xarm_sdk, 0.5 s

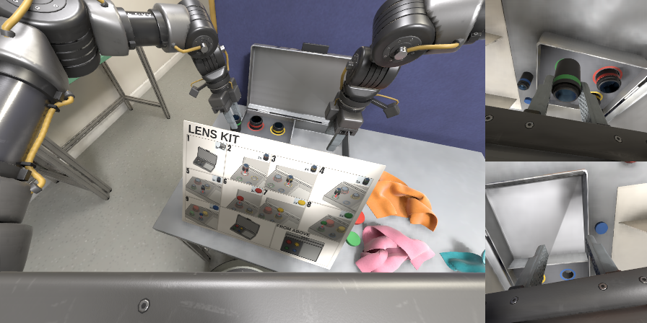R 493 -258 149, 1 0 -100, -98 19 -1, 57. L 592 23 129, -10 -32 -94, 96 -30 0, 37. Base. Head 0 54. Camera 123 0 548, 58 0 -81, 0 -100 0
right.set_servo_cartesian([492.7, -257.7, 149.5, -179.6, 0.3, -101.1])
right.set_gripper_position(437)
left.set_servo_cartesian([592.2, 23.1, 129.2, -179.9, 19.8, 72.8])
left.set_gripper_position(286)
base.move(0.0, 0.0, 0.0)
head.move(0.1, 54.3)

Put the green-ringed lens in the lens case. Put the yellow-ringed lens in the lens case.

right.set_servo_cartesian([482.3, -265.4, 152.0, -180.1, 0.4, -87.4])
right.set_gripper_position(421)
left.set_servo_cartesian([580.9, -23.5, 90.3, -180.0, 19.9, 72.8])
left.set_gripper_position(4)
